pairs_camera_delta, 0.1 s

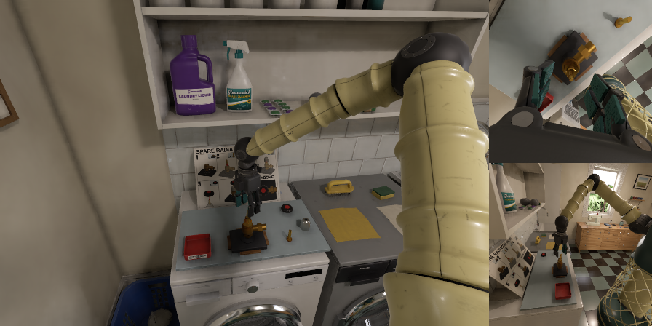R 12 160 867, 1 87 49, 61 38 -70, 62. Camera 760, 0 -87 -49

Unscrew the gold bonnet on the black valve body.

position x=+0 y=+5 z=+2
